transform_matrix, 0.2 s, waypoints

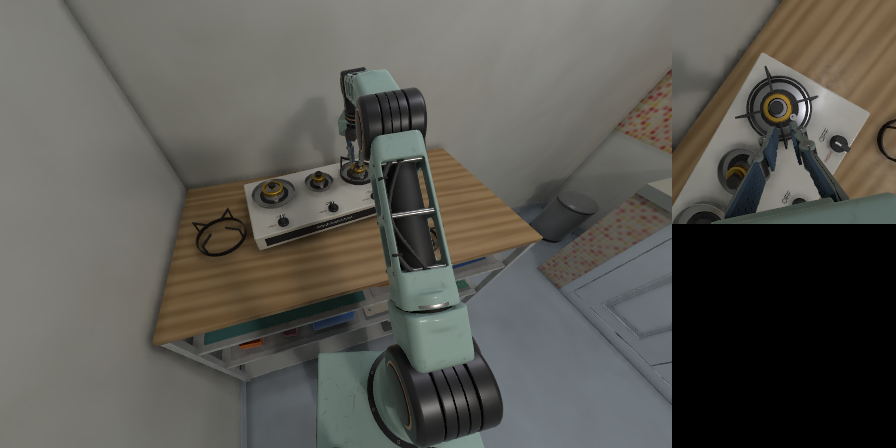R 737 30 1037, 22 -11 -97, -42 -91 1, 22. Camera -1 133 1513, 66 -2 -75, -3 -100 0
matrix: 0.881 -0.419 0.220 0.737 -0.404 -0.908 -0.111 0.030 0.246 0.010 -0.969 1.037; gripper: 0.022

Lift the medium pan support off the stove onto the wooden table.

matrix: 0.875 -0.424 0.234 0.741 -0.409 -0.906 -0.113 0.034 0.260 0.003 -0.966 1.033
